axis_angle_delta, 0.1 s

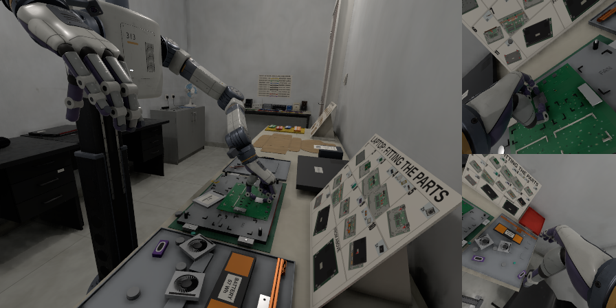R 413 -427 331, 0 0 -100, 100 0 0, 96, tips 15 -12 123, 21 106 124, 4 106 125, -13 107 122, -28 104 102. L 563 6 3, -5 -8 -100, -100 2 5, 13, tips 19 -27 108, 19 -64 109, 6 -45 63, -10 -43 56, -22 -42 51. Base. Camera 693 -665 380, -32 90 -30, 94 34 3

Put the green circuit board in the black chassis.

right position: 0.0 0.0 0.0
left position: 0.0 -0.1 0.0; rotation: 0.03 0.23 -0.97 0.3; gripper: 1.8; thumb: 0.0 0.4 0.0; index: 0.0 -0.4 0.0; middle: 0.0 0.0 0.0; ring: 0.0 0.0 0.0; little: 0.0 0.0 0.0
base: 0.0 0.0 0.0
